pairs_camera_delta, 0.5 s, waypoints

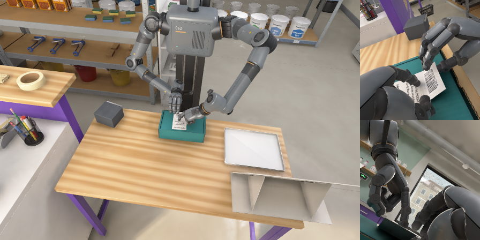R -18 -44 1198, -5 97 -22, -10 -23 -97, 11, tips 17 33 124, 25 60 124, 6 60 124, -14 60 121. L 59 3 1173, 1 48 88, 99 -9 4, 3, tips 35 -56 109, 30 -110 121, 6 -41 64, -13 -37 59. Base. Camera 1752, 3 -68 -73

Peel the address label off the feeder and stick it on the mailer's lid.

R: position x=+0 y=+0 z=+0 thumb thumb_x=+0 thumb_y=+0 thumb_z=-1 index index_x=+0 index_y=+0 index_z=+0 middle middle_x=+0 middle_y=-1 middle_z=+0 ring ring_x=+0 ring_y=+0 ring_z=+0 | L: position x=+0 y=+6 z=+7 rotation rx=-0.1 ry=+0.0 rz=+0.0 grip=-1 thumb thumb_x=+0 thumb_y=+0 thumb_z=+0 index index_x=+0 index_y=+0 index_z=+1 middle middle_x=+0 middle_y=+0 middle_z=+1 ring ring_x=+0 ring_y=+0 ring_z=+0 | base forward=+0 left=+0 turn_left=+0.0
